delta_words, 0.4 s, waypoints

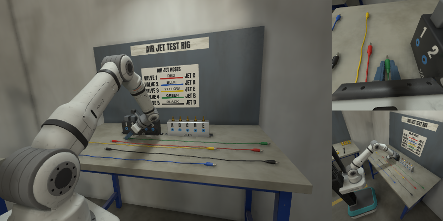R -258 355 942, -73 65 19, 25 0 97, 13. Base. Camera 370, -1 21 98, 100 6 0

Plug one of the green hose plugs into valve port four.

R right 17 up 38 away 1 tipaway 1 cw 23 tipleft 1 close 13 B500500500
